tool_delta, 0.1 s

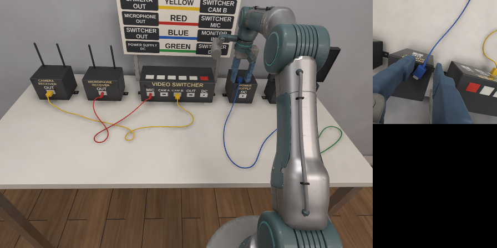R 236 503 842, -4 100 0, -100 -4 -4, 44. Base. Camera 637, 4 68 73, 100 -5 0

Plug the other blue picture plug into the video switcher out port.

R498500500500499500508 B500500500
